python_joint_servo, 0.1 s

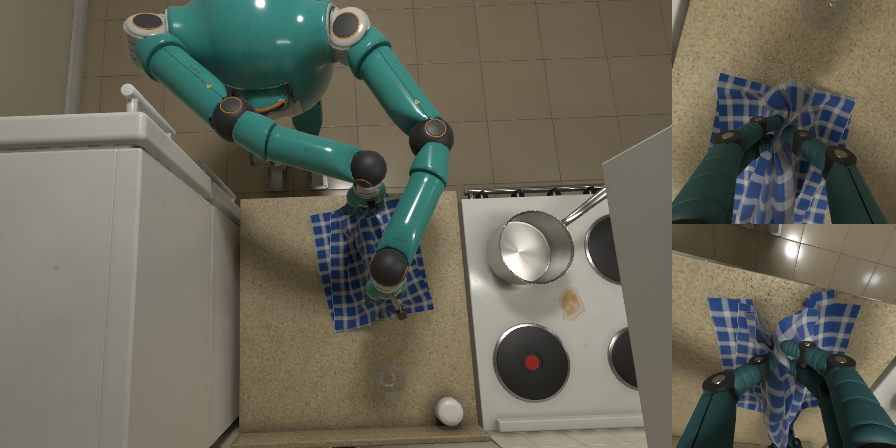R joints 132 -8 -77 34 -79 90 145, 451 255 116, 13 2 -99, -25 97 -1, 0, tips 0 -11 143, 12 4 143, -12 2 146. L joints 105 57 -68 62 -95 91 -44, 661 292 111, 20 6 -98, 32 -95 1, 0, tips 0 6 145, 12 -8 147, -12 -14 145. Torso joints 443. Camera 684 184 1152, -19 0 -98, 4 100 -1
right.servo_j([2.304, -0.145, -1.341, 0.589, -1.384, 1.579, 2.536])
right.gripper.move(0.000)
right.move_thumb(0.000, -0.011, 0.143)
right.move_index(0.012, 0.004, 0.143)
right.move_middle(-0.012, 0.002, 0.146)
left.servo_j([1.827, 1.004, -1.194, 1.083, -1.652, 1.581, -0.767])
left.gripper.move(0.000)
left.move_thumb(0.000, 0.006, 0.145)
left.move_index(0.012, -0.008, 0.147)
left.move_middle(-0.012, -0.014, 0.145)
torso.move(0.443)

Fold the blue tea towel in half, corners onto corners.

right.servo_j([2.353, -0.110, -1.265, 0.551, -1.315, 1.658, 2.382])
right.move_thumb(0.000, 0.013, 0.130)
right.move_index(0.012, -0.010, 0.136)
right.move_middle(-0.012, -0.019, 0.134)
left.servo_j([1.888, 1.055, -1.179, 1.092, -1.627, 1.675, -0.698])
left.move_thumb(0.000, -0.015, 0.133)
left.move_index(0.012, 0.012, 0.137)
left.move_middle(-0.012, -0.002, 0.140)
